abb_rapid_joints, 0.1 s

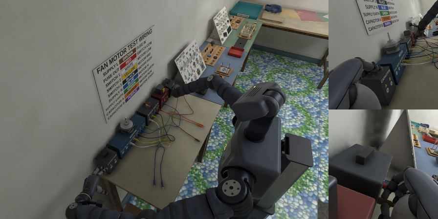R joints 77 51 -124 53 -139 54 -33, 600 -658 42, 40 -26 -88, -12 -97 23, 0, tips 13 36 105, 18 56 109, 7 45 63, -10 43 56, -22 41 51. L joints 64 31 -56 29 132 -85 -75, 636 242 154, -16 -58 -80, -44 76 -47, 96, tips 15 12 123, 21 -106 124, 4 -106 125, -13 -107 122, -28 -104 102. Torso joints 733. Camera 188 613 1166, 25 -66 -70, -93 -37 1
T_ROB_R: MoveAbsJ [77.2,51.3,-124.2,53.3,-139.1,53.8,-33.1], vmax, fine, tool0;
T_ROB_R: g_MoveTo 0.0;
T_ROB_R: Set_thumb [13.1,35.7,105.3];
T_ROB_R: Set_index [18.5,55.6,108.7];
T_ROB_R: Set_middle [6.6,45.4,62.7];
T_ROB_R: Set_ring [-10.4,43.2,56.3];
T_ROB_R: Set_little [-22.2,41.4,51.1];
T_ROB_L: MoveAbsJ [64.2,31.5,-55.6,28.6,131.7,-85.0,-74.9], vmax, fine, tool0;
T_ROB_L: g_MoveTo 96.0;
T_ROB_L: Set_thumb [15.0,12.0,123.1];
T_ROB_L: Set_index [21.1,-105.7,124.2];
T_ROB_L: Set_middle [4.0,-106.2,125.3];
T_ROB_L: Set_ring [-12.5,-106.9,121.5];
T_ROB_L: Set_little [-28.1,-104.4,102.2];
Set_torso [732.7];

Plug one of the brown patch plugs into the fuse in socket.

T_ROB_R: MoveAbsJ [77.4,51.3,-124.1,53.3,-139.1,53.7,-33.3], vmax, fine, tool0;
T_ROB_R: Set_thumb [20.2,56.4,92.3];
T_ROB_R: Set_index [23.5,35.7,94.4];
T_ROB_R: Set_middle [6.6,45.5,62.6];
T_ROB_R: Set_ring [-10.5,43.4,56.2];
T_ROB_R: Set_little [-22.0,41.4,51.0];
T_ROB_L: MoveAbsJ [64.5,30.9,-55.6,27.4,131.6,-85.4,-75.3], vmax, fine, tool0;
